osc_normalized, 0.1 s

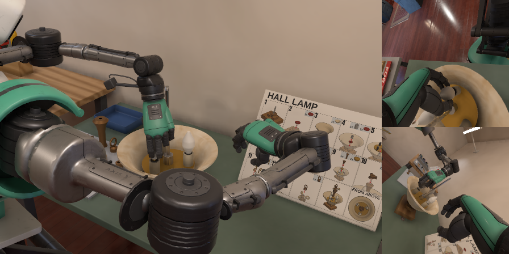R 491 -340 992, 35 47 -81, 0 86 50, 28, tips 15 25 124, 24 68 125, 6 69 125, -10 40 66, -21 39 60. L 434 -76 922, 26 21 -94, 53 78 32, 29, tips 15 -25 124, 24 -70 125, 6 -69 124, -10 -41 62, -21 -40 55. Base. Camera -200 -813 1504, 64 61 -47, 69 -72 1

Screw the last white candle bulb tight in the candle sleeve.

[0.000, 0.000, 0.000, 0.000, 0.000, 0.000, 0.41, 0.000, 0.000, 0.000, 0.000, 0.000, 0.000, 0.000, 0.000, 0.000, 0.000, 0.000, 0.000, 0.000, 0.000, 0.000, 0.001, 0.005, -0.001, 0.030, 0.006, -0.313, 0.70, 0.000, 0.000, 0.000, 0.000, 0.000, 0.000, 0.000, 0.000, 0.000, 0.000, 0.000, -0.010, -0.003, 0.000, -0.006, 0.000, 0.000, 0.000]
